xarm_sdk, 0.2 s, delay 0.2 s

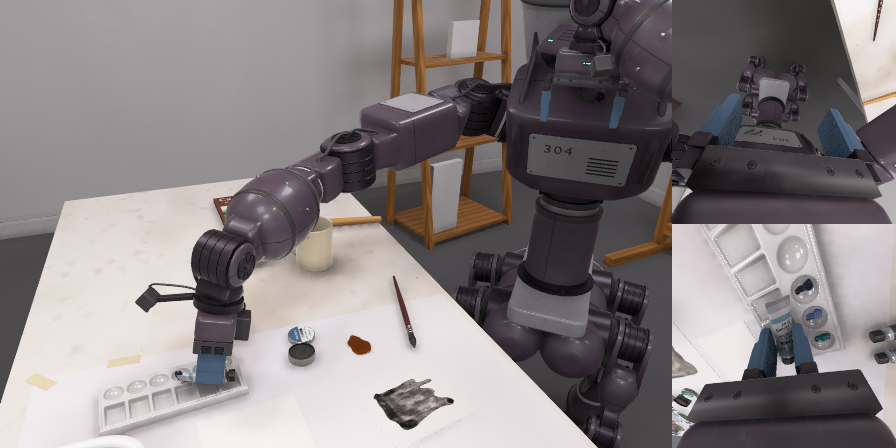R 948 -427 39, 24 -8 -97, -81 -57 -15, 22. L 459 -11 345, 0 0 -100, 0 -100 0, 94. Camera 1401 4 562, -81 -40 -43, -44 90 -1
right.set_servo_cartesian([947.8, -426.6, 39.3, -171.1, -11.5, -56.8])
right.set_gripper_position(198)
left.set_servo_cartesian([458.8, -10.8, 345.3, -180.0, 0.0, 0.0])
left.set_gripper_position(850)

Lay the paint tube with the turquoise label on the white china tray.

right.set_servo_cartesian([948.1, -426.5, 36.0, -171.1, -11.2, -56.9])
right.set_gripper_position(144)
left.set_servo_cartesian([459.0, -10.9, 345.3, -180.0, 0.0, 0.0])
